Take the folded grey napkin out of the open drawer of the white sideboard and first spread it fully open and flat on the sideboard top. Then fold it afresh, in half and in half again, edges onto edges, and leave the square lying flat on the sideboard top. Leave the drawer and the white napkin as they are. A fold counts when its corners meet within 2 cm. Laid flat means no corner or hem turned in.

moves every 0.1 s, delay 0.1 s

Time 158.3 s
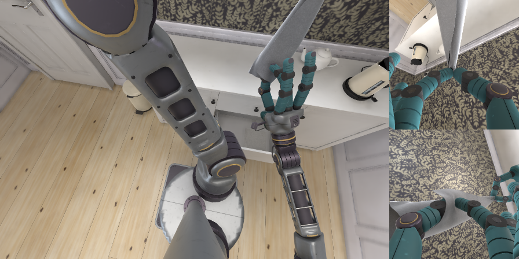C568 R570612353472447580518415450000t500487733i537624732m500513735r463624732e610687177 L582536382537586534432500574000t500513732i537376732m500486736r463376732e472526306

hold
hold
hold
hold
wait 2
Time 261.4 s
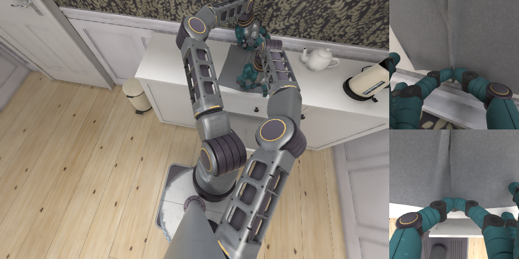C569 R584710411503598518598501481000t500486732i537626731m500508735r463626731e561607285 L598709495541590515411537526000t500514732i537376732m500487735r463376732e495609394

R499492497i500521486m500530501r500528482 L499497497
R498495495499500500500t500472501i500515489m500530501r500524483 L498497495
R498497493498500500500t500483500i500510492 L498498493
R497497492497500500500i500508494 L498498492
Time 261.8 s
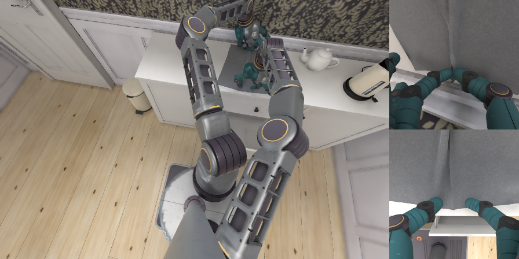C569 R584708410503598518598500481054t500458732i537657713m500540734r463659711e562605285 L598709494541590516411536526000t500514732i537376732m500487735r463376732e494608394

R497497491497500501500t500495500m500504500 L498498490
R497498490497500501500 L498498489
R499499489497500500500 L497498489
R498499489496500500500 L497498489
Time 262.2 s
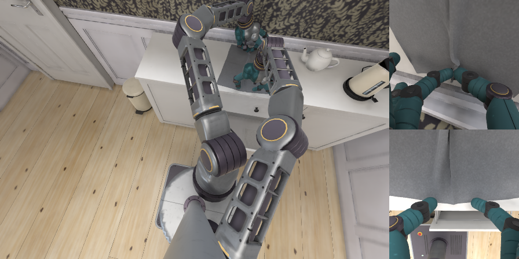C569 R584708407502599514598500481074t500448732i537665706m500550734r463664707e561605285 L598709491541590516411536526000t500514732i537376732m500487735r463376732e492606392

R498499491497500501500 L498497491
R498500493497500501500 L498498493
R499500494 L498498495
R497500496 L499498496
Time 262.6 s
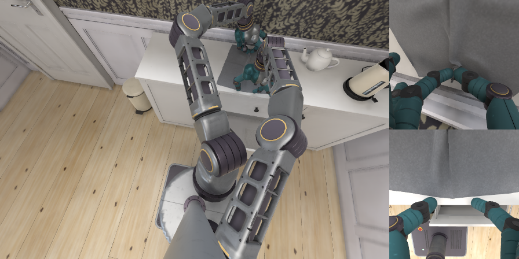C569 R584708403501600510598501481074t500448732i537664707m500550734r463664707e561607286 L597709487541590516411536526000t500514732i537376732m500487735r463376732e489604391

hold
R499498497
hold
hold
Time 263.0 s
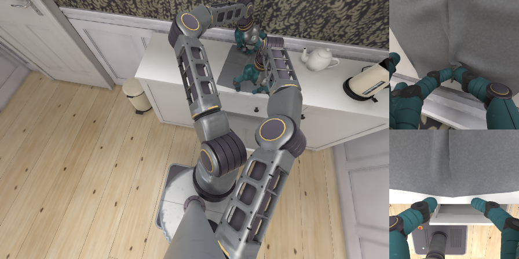C569 R583708403501600509598500481074t500448732i537664707m500550734r463664707e561606285 L597709487541590516411537526000t500514732i537376732m500487735r463376732e489604391

hold
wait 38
R499497501501500499500
R500495503502500499500
R500495507504500499500
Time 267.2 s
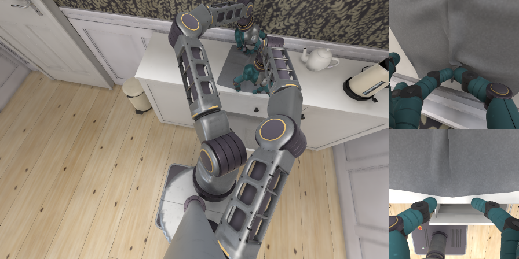C569 R583708403502600509598500481074t500448732i537664707m500550734r463664707e561606285 L597709487541590515411537526000t500514732i537376732m500487735r463376732e489604391

R500496510506500499500
R500498511507500498500
R500500511507500498500
R499503509505500499500
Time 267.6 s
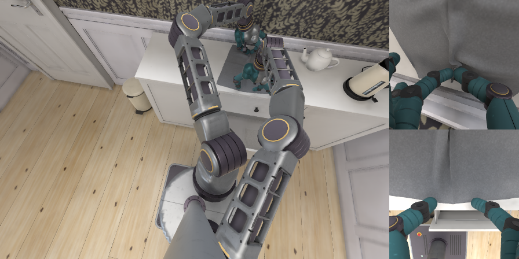C569 R584707408504599516598499481074t500448732i537664707m500550734r463664707e562604284 L597709487541590515411537526000t500514732i537376732m500487735r463376732e489604391

R500505506
R499505503
R499502500
hold
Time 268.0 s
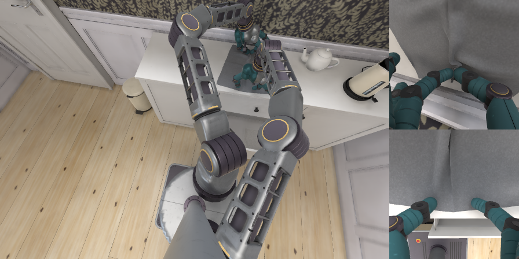C569 R584710411504598519598499481074t500448732i537664707m500550734r463664707e562606284 L597709486541590515411537526000t500514732i537376732m500487735r463376732e489604391

hold
R499499498
hold
hold
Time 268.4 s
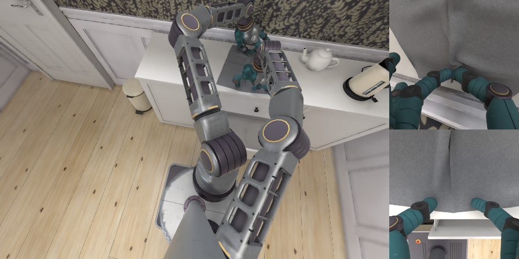C569 R584710411504598520598499481074t500447732i537664707m500550734r463664707e563606284 L597709487541590515411537526000t500514732i537376732m500487735r463376732e489604391

hold
Rt500499500
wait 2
R498499499
hold
R498500499
R499501499
R499502499
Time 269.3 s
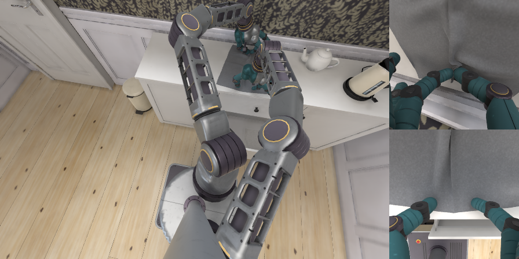C569 R584710411504598520598500481074t500448732i537664707m500550734r463664707e563606284 L597709487541590515411537526000t500514732i537376732m500487735r463376732e489604391

Rt500498500
R499503499
hold
hold
Rm500501501
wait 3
